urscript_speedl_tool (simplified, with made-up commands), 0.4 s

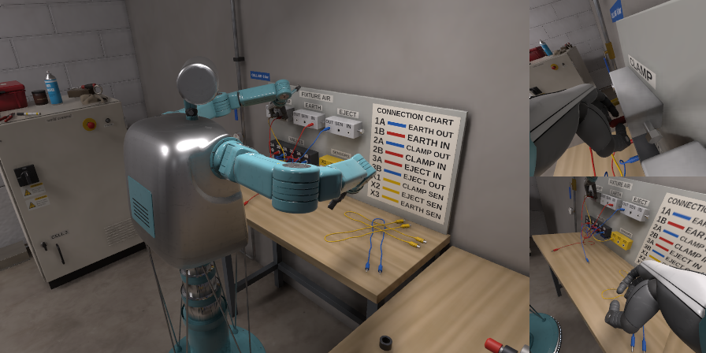R 175 560 1004, -39 90 18, 43 0 90, 8, tips 17 30 106, 18 63 108, 7 44 74. L 49 478 1718, 29 90 33, 72 2 -69, 8, tips 17 -31 106, 18 -63 108, 6 -43 75. Base. Camera 790, -2 41 91, 100 6 0

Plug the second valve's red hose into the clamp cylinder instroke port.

right: speedl(in_tool([0.000, 0.000, 0.000, 0.00, 0.00, 0.00]), a=5)
right: rq_move(234)
right: set_thumb([0.000, 0.000, 0.000])
right: set_index([0.000, 0.000, 0.000])
right: set_middle([0.000, 0.000, 0.000])
left: speedl(in_tool([-0.001, 0.000, -0.009, 0.00, 0.00, 0.00]), a=5)
left: rq_move(224)
left: set_thumb([0.000, 0.006, 0.001])
left: set_index([-0.001, -0.004, -0.001])
left: set_middle([0.000, 0.000, 0.000])
set_base([0.000, 0.000, 0.000])
